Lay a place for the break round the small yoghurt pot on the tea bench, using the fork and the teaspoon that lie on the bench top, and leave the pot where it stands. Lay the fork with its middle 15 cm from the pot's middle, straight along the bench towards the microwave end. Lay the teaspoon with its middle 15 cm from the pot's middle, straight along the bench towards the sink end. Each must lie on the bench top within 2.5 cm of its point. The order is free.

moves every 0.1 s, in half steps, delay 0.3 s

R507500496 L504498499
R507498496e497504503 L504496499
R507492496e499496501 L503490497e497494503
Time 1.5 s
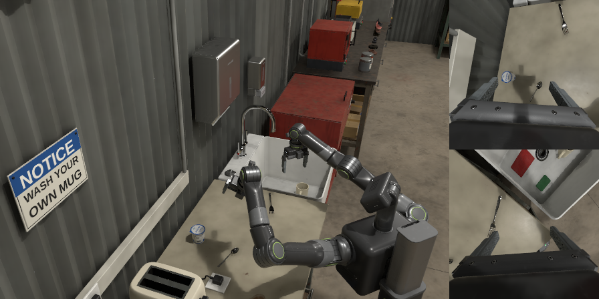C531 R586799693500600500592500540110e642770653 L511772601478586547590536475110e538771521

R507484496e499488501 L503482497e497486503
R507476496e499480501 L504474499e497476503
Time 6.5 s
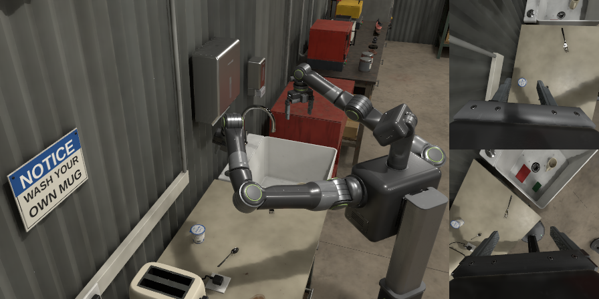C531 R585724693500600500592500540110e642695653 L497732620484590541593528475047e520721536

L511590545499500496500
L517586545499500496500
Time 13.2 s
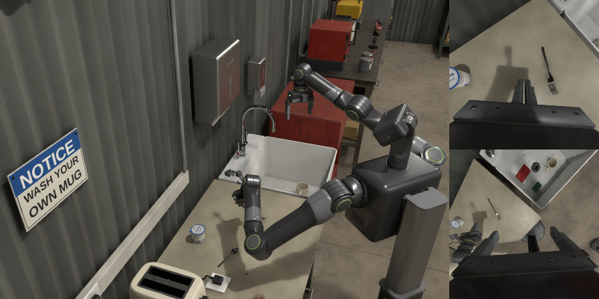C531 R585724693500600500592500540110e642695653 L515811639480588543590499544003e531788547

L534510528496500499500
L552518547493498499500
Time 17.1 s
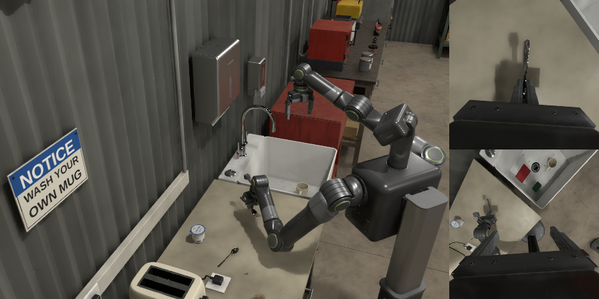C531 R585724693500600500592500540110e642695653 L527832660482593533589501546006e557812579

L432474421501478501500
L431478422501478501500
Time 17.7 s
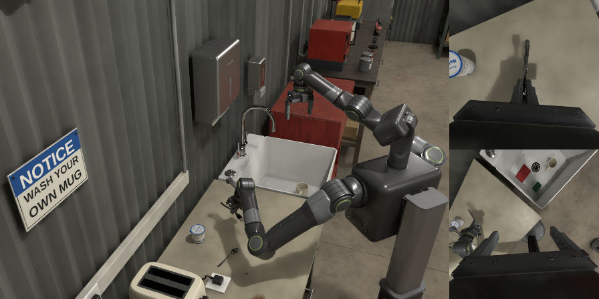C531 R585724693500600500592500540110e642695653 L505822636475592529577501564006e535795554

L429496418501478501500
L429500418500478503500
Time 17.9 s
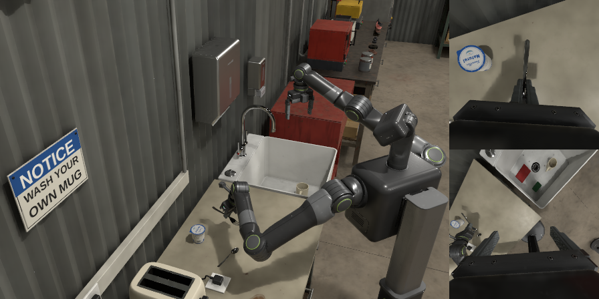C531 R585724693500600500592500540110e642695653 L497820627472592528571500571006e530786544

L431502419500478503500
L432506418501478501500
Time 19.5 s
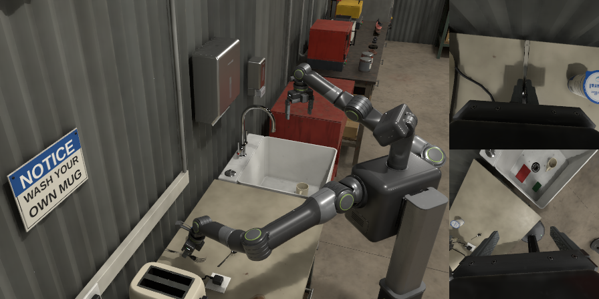C531 R585724693500600500592500540110e642695653 L454832579460591515536500593006e527761521

hold
L504494499
hold
L503496497
hold
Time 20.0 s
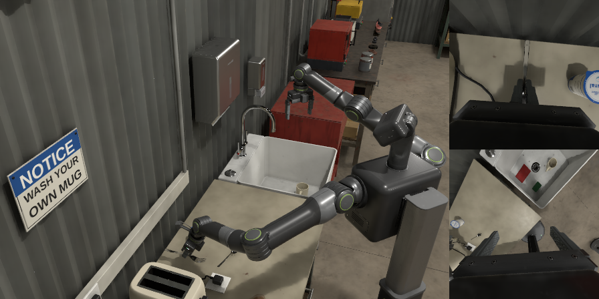C531 R585724693500600500592500540110e642695653 L454832579460591515536500593006e527761521

L501508499
L497526500
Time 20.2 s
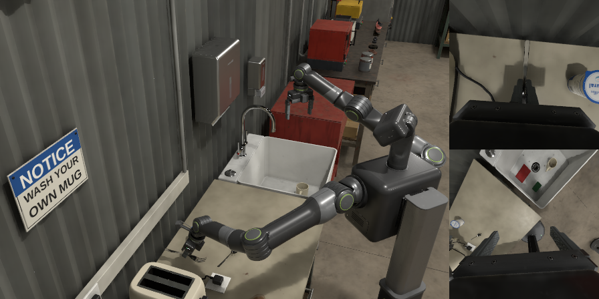C531 R585724693500600500592500540110e642695653 L454831579460591515536500593006e527761521

L497538500
L499538501
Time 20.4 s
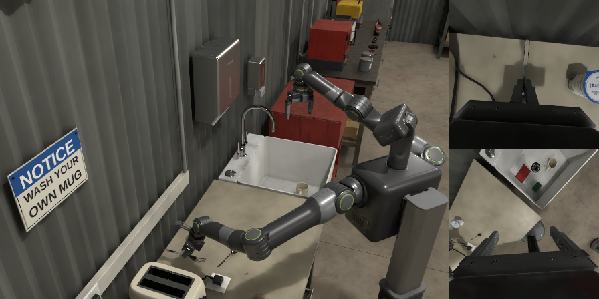C531 R585724693500600500592500540110e642695653 L454832579460591515536500593006e527761521

L500530500
L503520500
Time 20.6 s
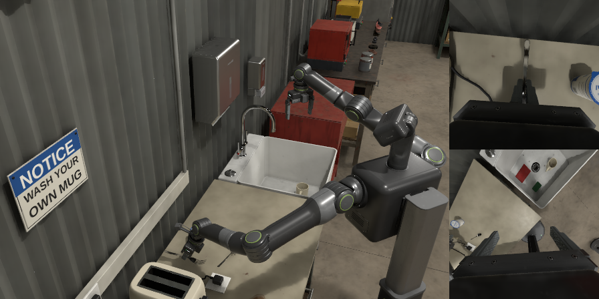C531 R585724693500600500592500540110e642695653 L453836579461591515536500593006e528764522

L503512500500500500528
hold
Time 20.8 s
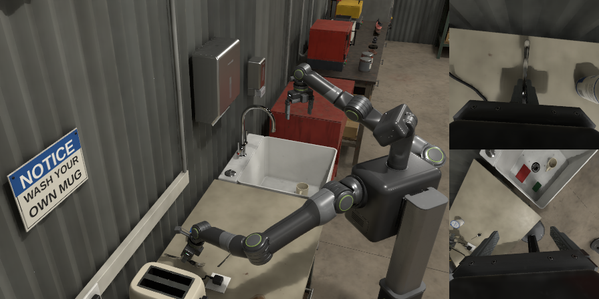C531 R585724693500600500592500540110e642695653 L453840579461591515536500593006e529769524

hold
hold
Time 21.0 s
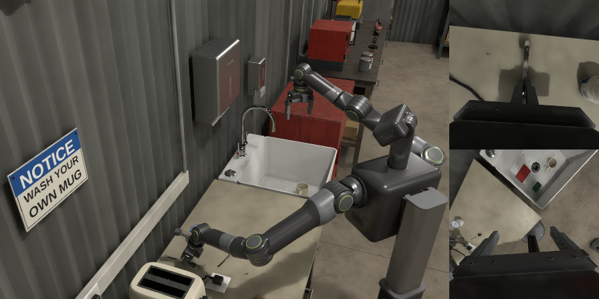C531 R585724693500600500592500540110e642695653 L453843579461591515536500593007e529772526

hold
hold
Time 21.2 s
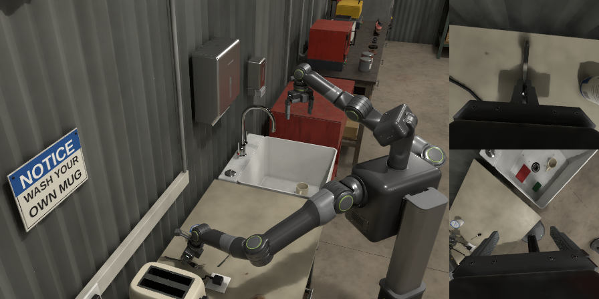C531 R585724693500600500592500540110e642695653 L453843579461591515536500593006e529773526

hold
hold
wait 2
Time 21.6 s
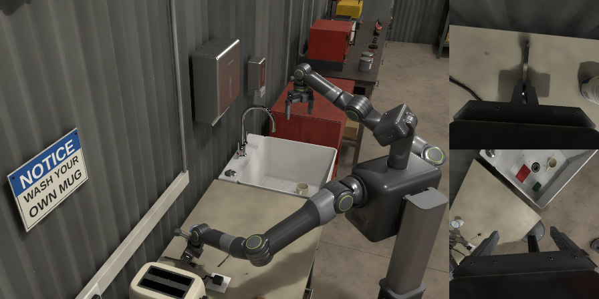C531 R585724693500600500592500540110e642695653 L453843579461591515536500593007e529773526

hold
hold
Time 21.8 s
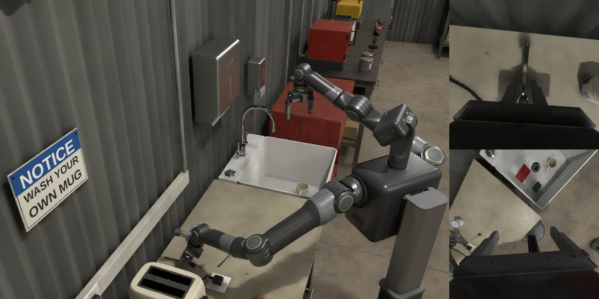C531 R585724693500600500592500540110e642695653 L453843579461591515536500593034e529772526

L510466499501498501500
L518440499501494501500
L531440500501482499500
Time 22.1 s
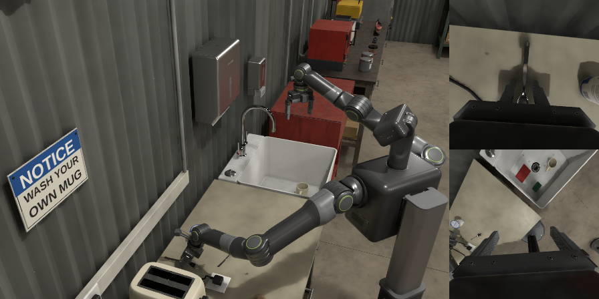C531 R585724693500600500592500540110e642695653 L453843579461591515536500593034e529772526

L541454501500472497500
L544468504500466497500
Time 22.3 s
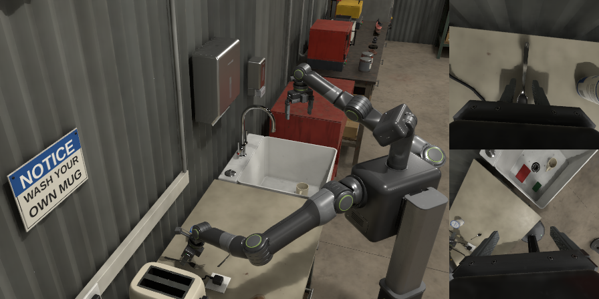C531 R585724693501600500592500540110e642695653 L454837579460590514534500594034e528766523

L544478507501464496500
L545486506501466496500
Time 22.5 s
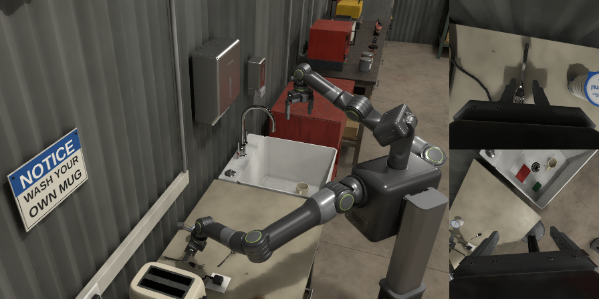C531 R585724693500600500592500540110e642695653 L457833579460591512527500596034e528763521

L547490507500466497500
L550492507500464497500
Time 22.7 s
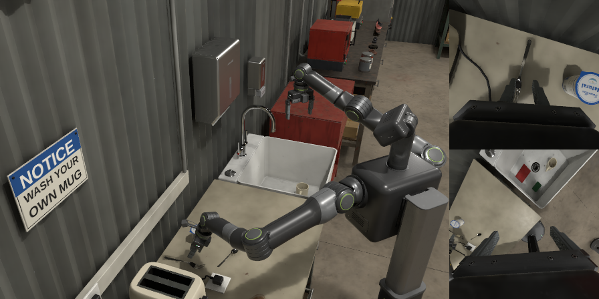C531 R586724693500600500592500540110e642695653 L463829580460591505511499599034e527759520

L551492508501464496500
L548494508501466496500
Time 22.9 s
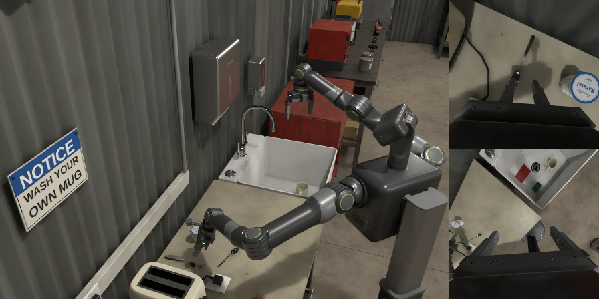C531 R585724693500600500592500540110e642695653 L466829581460592502501499600034e527759520

L548496508500466497500
L550496507500466497500
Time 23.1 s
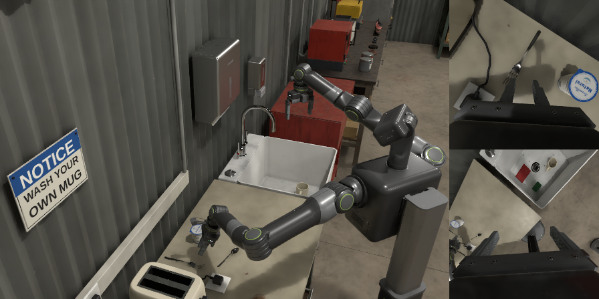C531 R585724693500600500592500540110e642695653 L472828582461592496487499599034e527760521

L551496508501466499500
L551496508500466497500
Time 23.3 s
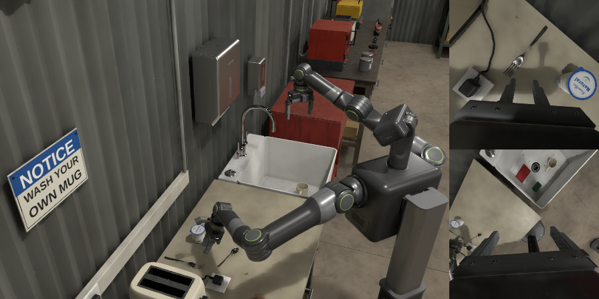C531 R585724693500600500592500540110e642695653 L477828583464593492474498597034e527762522

L550496510501466496500
L550496510501464496500
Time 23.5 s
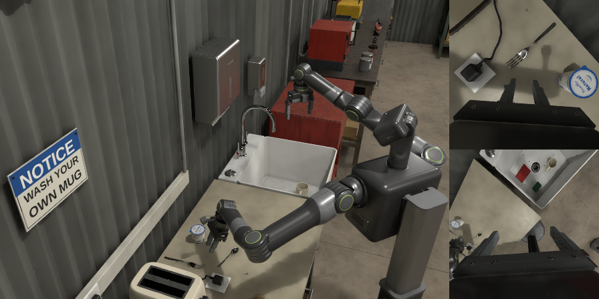C531 R585724693500600500592500540110e642695653 L483828585466593486459498591034e528767524

L551496508500466497500
L548496508500468497500
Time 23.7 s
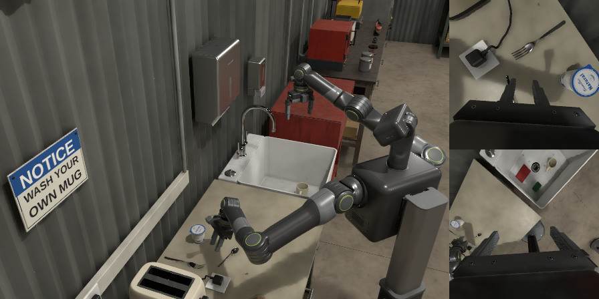C531 R585724693500600500592500540110e642695653 L488827586469594483447499585034e528770526

L544496507500470497500
L544494507500476497500
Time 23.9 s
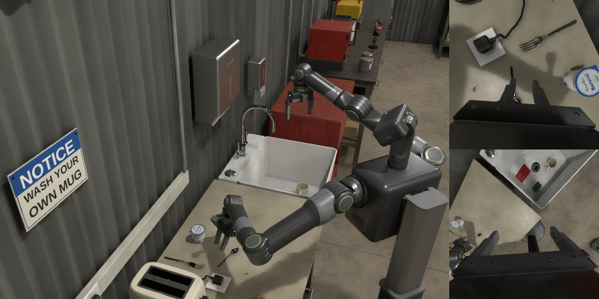C531 R585724693500600500592500540110e642695653 L492827587472594480439499579034e529772527

L541496507501484499500
L525496506500492500500
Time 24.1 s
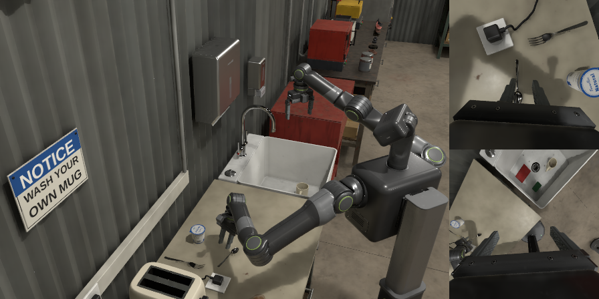C531 R585724693500600500592500540110e642695653 L497827588476594477430499571034e529776529

hold
L504498499
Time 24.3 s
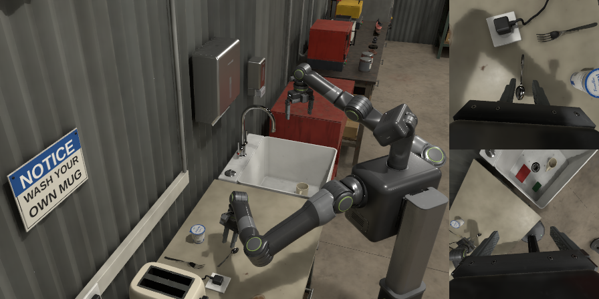C531 R585724693500600500592500540110e642695653 L502827589479594475424500565034e530778531

L503498497
hold
